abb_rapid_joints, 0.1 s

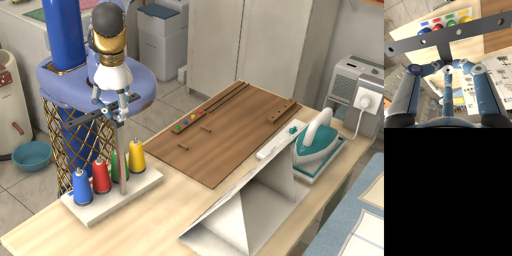R joints 18 37 -41 59 24 91 -91, 476 -339 310, 0 0 -100, 78 63 0, 19, tips 0 -17 146, 16 8 147, -15 9 146. Torso joints 594. Base. Camera 1142 -930 916, -47 65 -59, 79 61 4
MoveAbsJ [18.0,37.4,-41.0,59.4,23.5,90.7,-91.2], vmax, fine, tool0;
g_MoveTo 19.3;
Set_thumb [0.0,-17.3,146.4];
Set_index [15.7,8.3,146.7];
Set_middle [-15.2,9.4,145.9];
Set_torso [594.1];
Set_base [0.0,0.0,0.0];

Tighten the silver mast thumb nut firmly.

MoveAbsJ [16.2,38.4,-45.0,59.2,26.1,91.5,-67.2], vmax, fine, tool0;
g_MoveTo 4.5;
Set_thumb [0.0,-6.9,141.8];
Set_index [1.6,0.7,139.3];
Set_middle [-4.8,2.3,140.2];
Set_base [-0.1,-0.2,0.0];
